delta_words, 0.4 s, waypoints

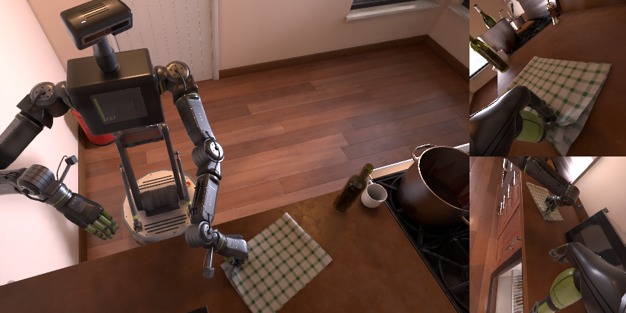R -397 864 356, -3 100 -8, 95 0 -30, 96, tips 15 -12 123, 21 106 124, 4 106 125, -13 107 122, -28 104 102. L 38 1001 276, 4 99 -11, -99 3 -11, 0, tips 15 -39 124, 24 -51 126, 8 -50 125, -9 -40 59, -21 -40 53. Camera 1946, 3 81 58, 100 -3 0

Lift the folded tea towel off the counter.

R left 1 tipaway 0t500500500i500500500m500500500r500500500l500500500 L left 11 up 23 away 2 tipaway 0t502478491i497512495m498508496r500499498l500499498
